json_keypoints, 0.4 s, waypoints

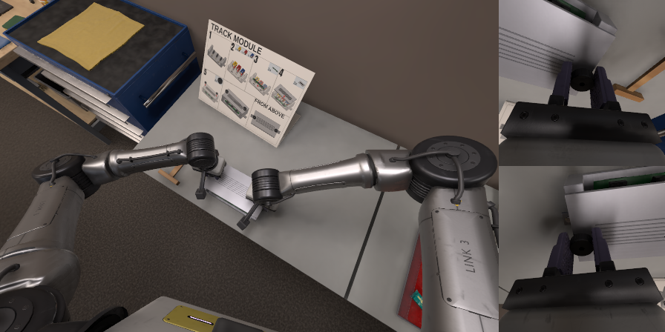R 346 3 78, 0 0 -100, 20 98 0, 29. L 401 192 74, 0 0 -100, 5 100 0, 29. Base. Head 14 69. Camera 214 14 711, 35 9 -93, 25 -97 0
{"right": {"points": [346.2, 3.4, 197.5, 340.7, -20.4, 77.6, 350.5, 27.2, 77.5]}, "left": {"points": [400.8, 192.0, 194.3, 402.3, 216.0, 74.3, 400.1, 167.3, 74.4]}, "base": [0.0, 0.0, 0.000], "head": [0.251, 1.200]}

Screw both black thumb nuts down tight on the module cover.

{"right": {"points": [345.9, 3.0, 197.5, 325.0, -5.4, 77.6, 366.2, 12.1, 77.5]}, "left": {"points": [402.0, 193.2, 193.3, 420.9, 204.5, 73.2, 382.8, 180.6, 73.4]}, "base": [0.1, 0.2, 0.000]}
